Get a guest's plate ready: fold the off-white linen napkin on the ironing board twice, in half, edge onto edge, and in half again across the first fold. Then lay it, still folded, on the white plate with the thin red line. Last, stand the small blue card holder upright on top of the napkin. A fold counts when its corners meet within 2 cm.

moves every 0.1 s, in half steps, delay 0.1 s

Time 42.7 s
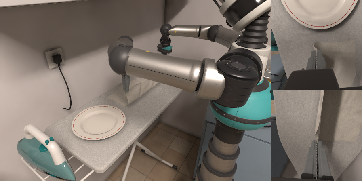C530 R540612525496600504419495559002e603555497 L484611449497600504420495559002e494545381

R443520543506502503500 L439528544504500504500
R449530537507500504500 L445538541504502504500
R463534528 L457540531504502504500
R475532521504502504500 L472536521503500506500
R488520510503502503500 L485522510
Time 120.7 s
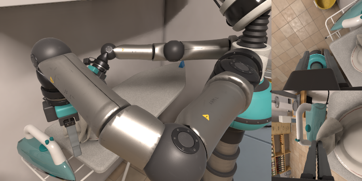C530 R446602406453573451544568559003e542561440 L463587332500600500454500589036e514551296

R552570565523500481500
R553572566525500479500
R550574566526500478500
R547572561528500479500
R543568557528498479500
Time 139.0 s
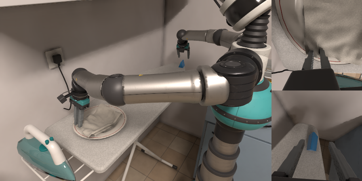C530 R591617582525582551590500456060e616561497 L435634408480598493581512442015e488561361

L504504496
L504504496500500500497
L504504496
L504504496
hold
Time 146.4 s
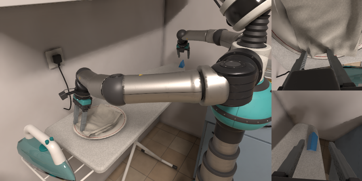C530 R590617582525582551590500456060e616561497 L436633405477596483569504428045e488561362

L499504499500500500490
hold
L499504499500498500509
hold
L500504497500500500500
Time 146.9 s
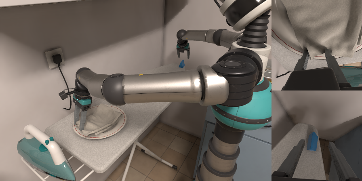C530 R591617582525582551590500456060e616561497 L436633405477596483569504428044e489561362

hold
hold
hold
L503490497
L504474496501500499500
L510464495505500494500
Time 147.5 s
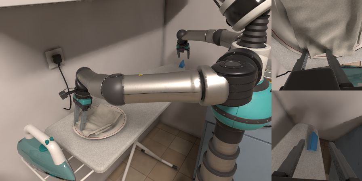C530 R590617582525582551590500456060e616561497 L436631404478596484569504428045e488560360

L520464494509500487500
L527468489511500483500
L532474489512500481500
L536480488512500481500
L535484489509500484500
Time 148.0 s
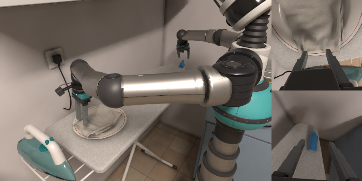C530 R590617582525582551590500456060e616561497 L444623402492599494570501428045e487557351

L521492492507500490500
L507498498
hold
hold
L501500496499488501493
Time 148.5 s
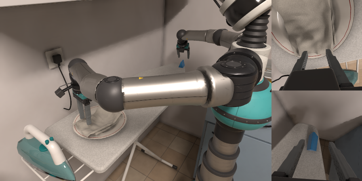C530 R590617582525582551590500456060e616561497 L446622401496600497570500428045e488557348

L504500493499478501500
L504500493499474501493
L504498493500474503500
L504498493499474504495
L504500493497474503500
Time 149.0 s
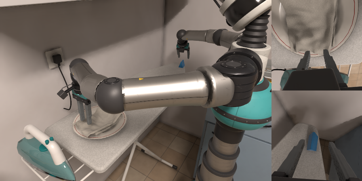C530 R590617582525582551590500456060e616561497 L448622399495600495584501446027e488557346

L504502493499474501500
L504502493500474503500
L504500493500474503500e500496494
L505500494499474501500e500490497
L504500496499474501500e500496500
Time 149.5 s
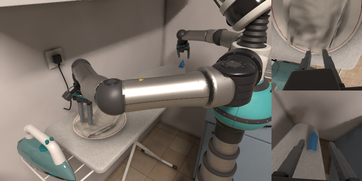C530 R590617582525582551590500456060e616561497 L449622397494600492595503468027e488556345

L503502494500474503500
L504504493500474503500
L504504493500474503500
L503502494497474503500
L503502494497474503500
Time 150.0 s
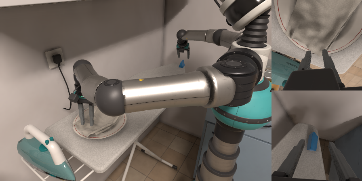C530 R590617582525582551590500456060e616560497 L450622396494599490600506492027e488557344

L504504496499474501500
L504504496500474503500
L501504496500474503500
L501504496500474503500
L503504497499474501500
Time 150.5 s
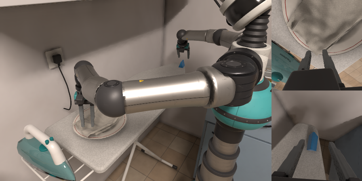C530 R590617582525582551590500456060e616560497 L450623394494599488598508517027e488558344

L504504496499474501500
L503506497500474503500
L501506496499474504500
L501506496497474503500e500496503
L503506497499474501500
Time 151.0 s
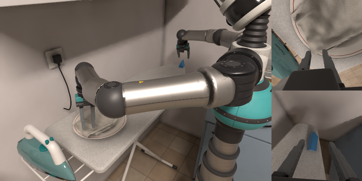C530 R590617582525582551590500456060e616561497 L451625393495599485591511541027e488558345

L503504497500474503500
L503506497500474503500
L501508496500474503500
L501508499499474501500
L501512499499478501500
